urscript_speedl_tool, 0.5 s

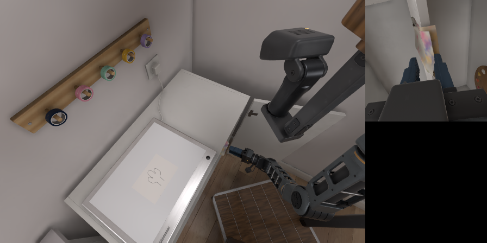R 269 986 389, -84 19 51, 16 98 -11, 29. Camera 1446, -3 85 52, 100 4 0

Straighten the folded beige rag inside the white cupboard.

speedl(in_tool([0.000, 0.017, 0.046, 0.22, -0.01, 0.00]), a=5)
rq_move(140)
